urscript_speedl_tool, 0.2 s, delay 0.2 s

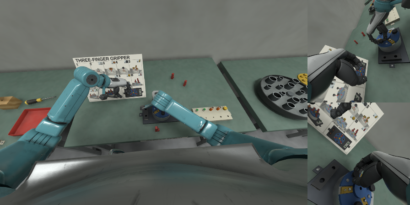R 13 550 334, 0 100 0, -6 0 100, 18, tips 12 29 124, 24 61 126, 6 64 126. L -172 479 358, 0 100 0, -71 1 -70, 30, tips 15 -24 124, 24 -70 125, 6 -69 125. Base. Camera 651, 0 85 53, 100 0 0

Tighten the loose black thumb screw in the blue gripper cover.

speedl(in_tool([0.003, -0.005, 0.002, 0.00, 0.01, -2.05]), a=5) # right
rq_move(206) # right
set_thumb([0.015, 0.035, 0.009]) # right
set_index([0.001, -0.014, 0.004]) # right
set_middle([0.000, -0.040, 0.003]) # right
speedl(in_tool([0.000, 0.000, 0.000, 0.00, 0.00, 0.00]), a=5) # left
rq_move(175) # left
set_thumb([0.000, 0.000, 0.000]) # left
set_index([0.000, 0.000, 0.000]) # left
set_middle([0.000, 0.000, 0.000]) # left
set_base([0.000, 0.000, 0.00])
